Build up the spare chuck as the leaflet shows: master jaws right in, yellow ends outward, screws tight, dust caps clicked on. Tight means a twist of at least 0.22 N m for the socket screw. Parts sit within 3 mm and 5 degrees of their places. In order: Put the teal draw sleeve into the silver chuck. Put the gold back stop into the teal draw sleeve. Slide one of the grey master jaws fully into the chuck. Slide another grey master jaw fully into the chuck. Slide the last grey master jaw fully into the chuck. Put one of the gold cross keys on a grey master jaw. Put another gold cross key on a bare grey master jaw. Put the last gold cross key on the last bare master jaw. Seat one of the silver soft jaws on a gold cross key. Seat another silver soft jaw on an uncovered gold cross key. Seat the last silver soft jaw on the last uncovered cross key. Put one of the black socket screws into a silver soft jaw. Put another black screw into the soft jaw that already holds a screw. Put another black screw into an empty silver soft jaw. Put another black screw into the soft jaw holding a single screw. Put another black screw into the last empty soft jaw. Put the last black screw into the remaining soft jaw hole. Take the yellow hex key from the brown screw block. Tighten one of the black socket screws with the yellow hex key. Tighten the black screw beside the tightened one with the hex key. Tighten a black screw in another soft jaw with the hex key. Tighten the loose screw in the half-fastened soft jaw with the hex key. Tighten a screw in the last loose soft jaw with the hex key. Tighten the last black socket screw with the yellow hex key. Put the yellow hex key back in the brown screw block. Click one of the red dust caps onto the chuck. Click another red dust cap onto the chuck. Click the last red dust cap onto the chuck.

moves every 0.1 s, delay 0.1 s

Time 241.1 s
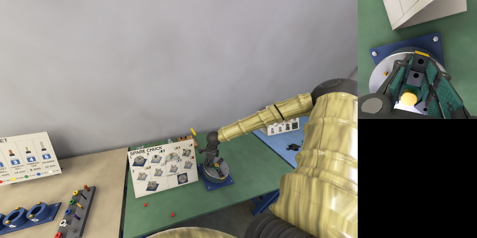C534 R553678380501600501527499596026e635540346

hold
hold
hold
R499496500
R499487500
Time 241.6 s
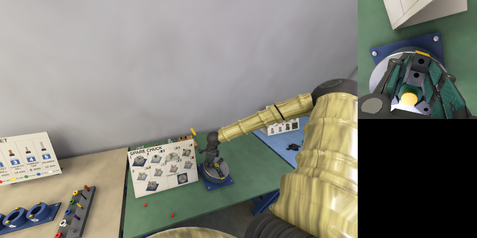C534 R553678380501600501527499596038e635540346

R499476501e510494487
R499462503
R498454510
R495455527
R492465544
